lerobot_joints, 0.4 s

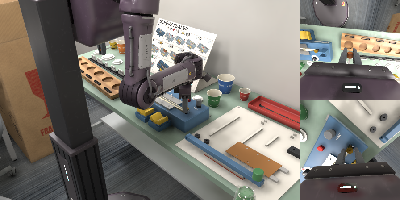R joints -16 6 -5 104 -56 -85 -68, 323 -158 81, 0 -1 -100, -76 -65 1, 29. L joints 57 87 -86 139 -71 -23 134, 248 295 233, 0 0 -100, 5 100 0, 17. Torso joints 947. Base. Camera -479 -870 779, 56 65 -52, 73 -68 -6
{"right_j1.pos": -16.3, "right_j2.pos": 6.2, "right_j3.pos": -5.3, "right_j4.pos": 104.0, "right_j5.pos": -55.8, "right_j6.pos": -85.1, "right_j7.pos": -68.0, "right_grip.pos": 26, "left_j1.pos": 56.6, "left_j2.pos": 87.3, "left_j3.pos": -86.1, "left_j4.pos": 138.6, "left_j5.pos": -70.6, "left_j6.pos": -22.5, "left_j7.pos": 134.2, "left_grip.pos": 15, "t1.pos": 947.4, "forward.pos": 0.0, "left.pos": 0.0, "turn_left.pos": 0.0}

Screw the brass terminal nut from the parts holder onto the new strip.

{"right_j1.pos": -16.6, "right_j2.pos": 6.1, "right_j3.pos": -5.2, "right_j4.pos": 104.3, "right_j5.pos": -55.8, "right_j6.pos": -85.2, "right_j7.pos": -67.9, "right_grip.pos": 0, "left_j1.pos": 56.6, "left_j2.pos": 87.4, "left_j3.pos": -86.2, "left_j4.pos": 138.8, "left_j5.pos": -70.5, "left_j6.pos": -22.6, "left_j7.pos": 134.2, "left_grip.pos": 0, "t1.pos": 947.4, "forward.pos": 0.0, "left.pos": 0.0, "turn_left.pos": 0.0}
